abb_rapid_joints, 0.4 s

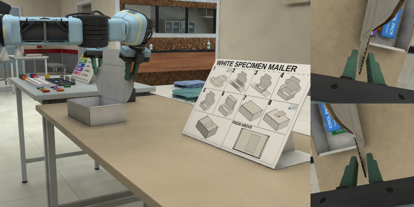R joints 114 22 -83 58 104 -86 -53, 633 -124 189, -5 34 -94, 100 0 -6, 18. L joints 118 27 -93 58 -68 84 -60, 634 175 188, -6 -34 -94, -100 0 6, 18. Torso joints 425. Base. Camera -65 -1356 331, 54 82 -17, 83 -55 0
T_ROB_R: MoveAbsJ [114.1,22.2,-83.4,58.2,104.1,-85.8,-53.4], vmax, fine, tool0;
T_ROB_R: g_MoveTo 18.4;
T_ROB_L: MoveAbsJ [118.4,27.1,-92.8,58.0,-67.7,83.9,-59.6], vmax, fine, tool0;
T_ROB_L: g_MoveTo 18.4;
Set_torso [425.0];
Set_base [0.0,0.0,0.0];

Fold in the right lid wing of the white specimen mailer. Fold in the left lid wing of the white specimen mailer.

T_ROB_R: MoveAbsJ [114.2,22.0,-83.6,58.1,104.2,-85.6,-53.4], vmax, fine, tool0;
T_ROB_R: g_MoveTo 10.4;
T_ROB_L: MoveAbsJ [118.4,27.5,-92.7,58.7,-67.9,83.3,-59.4], vmax, fine, tool0;
T_ROB_L: g_MoveTo 10.4;
Set_base [0.1,0.0,0.0];
